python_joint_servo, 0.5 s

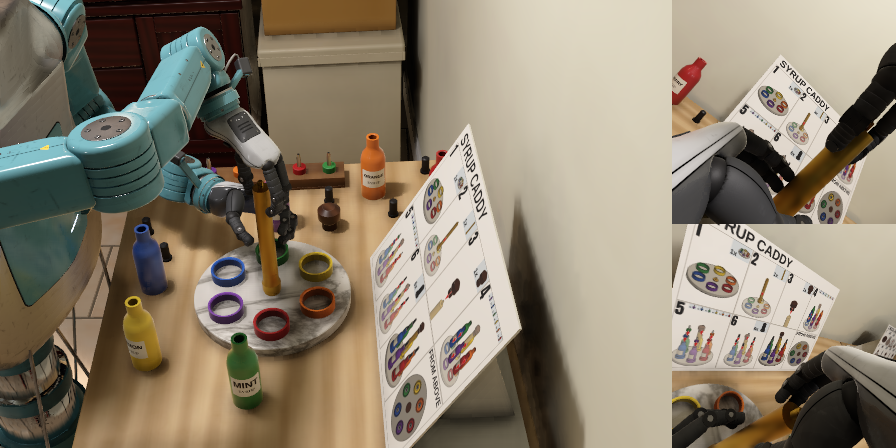R joints 102 -19 -95 80 68 -109 128, 419 119 209, 0 0 -100, 84 -55 0, 44, tips 16 18 124, 21 76 125, 4 76 126. L joints -15 30 -21 124 -45 -10 152, 416 120 133, 48 -87 -5, -87 -48 0, 36, tips 15 -21 124, 21 -72 125, 4 -72 125. Torso joints 324. Base. Camera 789 -874 1026, -20 74 -64, 97 23 -4
right.servo_j([1.780, -0.329, -1.653, 1.398, 1.184, -1.897, 2.241])
right.gripper.move(0.044)
right.move_thumb(0.016, 0.018, 0.124)
right.move_index(0.021, 0.076, 0.125)
right.move_middle(0.004, 0.076, 0.126)
left.servo_j([-0.254, 0.526, -0.368, 2.168, -0.793, -0.170, 2.647])
left.gripper.move(0.036)
left.move_thumb(0.015, -0.021, 0.124)
left.move_index(0.021, -0.072, 0.125)
left.move_middle(0.004, -0.072, 0.125)
torso.move(0.324)
base.move(0.000, 0.000, 0.000)

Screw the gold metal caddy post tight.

right.servo_j([1.787, -0.182, -1.659, 1.637, 1.073, -1.713, 1.967])
left.servo_j([-0.256, 0.519, -0.366, 2.159, -0.797, -0.163, 2.646])
torso.move(0.326)
